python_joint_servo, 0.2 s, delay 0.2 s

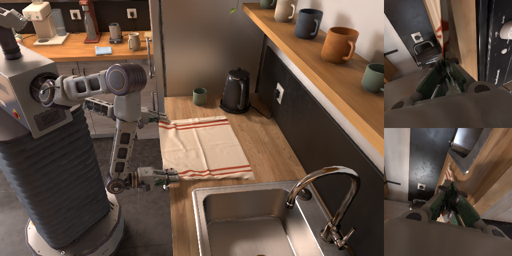R joints 144 56 108 124 136 98 -83, 199 -722 52, 80 -58 -17, -17 5 -98, 2. L joints 39 -10 -81 80 -28 -48 -21, 496 -379 34, 75 -61 -24, -19 15 -97, 2. Torso joints 385. Camera -359 -1255 898, 62 49 -61, 63 -78 1
right.servo_j([2.520, 0.983, 1.893, 2.168, 2.372, 1.716, -1.450])
right.gripper.move(0.002)
left.servo_j([0.681, -0.183, -1.421, 1.401, -0.495, -0.846, -0.365])
left.gripper.move(0.002)
torso.move(0.385)

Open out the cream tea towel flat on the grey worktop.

right.servo_j([2.520, 0.845, 1.798, 2.231, 2.359, 1.709, -1.349])
right.gripper.move(0.000)
left.servo_j([0.707, -0.198, -1.405, 1.411, -0.473, -0.850, -0.391])
left.gripper.move(0.000)
